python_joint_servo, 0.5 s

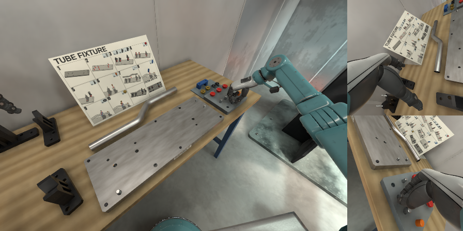R joints 66 42 -35 48 85 -81 -69, 597 -396 892, 0 0 -100, 51 86 0, 1, tips 15 33 124, 16 56 126, 7 43 73. L joints 80 94 -47 132 89 -75 30, 396 359 1098, 0 0 -100, -99 17 0, 96, tips 15 12 123, 21 -106 124, 4 -106 125. Torso joints 284. Base. Camera 155 -13 1337, 66 -11 -75, -17 -99 0
right.servo_j([1.154, 0.736, -0.603, 0.832, 1.486, -1.419, -1.199])
right.gripper.move(0.001)
right.move_thumb(0.015, 0.033, 0.124)
right.move_index(0.016, 0.056, 0.126)
right.move_middle(0.007, 0.043, 0.073)
left.servo_j([1.399, 1.639, -0.820, 2.297, 1.556, -1.315, 0.532])
left.gripper.move(0.096)
left.move_thumb(0.015, 0.012, 0.123)
left.move_index(0.021, -0.106, 0.124)
left.move_middle(0.004, -0.106, 0.125)
torso.move(0.284)
base.move(0.000, 0.000, 0.000)

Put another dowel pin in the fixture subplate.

right.servo_j([1.130, 0.779, -0.588, 1.007, 1.489, -1.444, -1.063])
right.gripper.move(0.000)
right.move_thumb(0.016, 0.044, 0.121)
right.move_index(0.018, 0.045, 0.122)
right.move_middle(0.007, 0.043, 0.068)
left.servo_j([1.399, 1.640, -0.820, 2.297, 1.556, -1.314, 0.531])
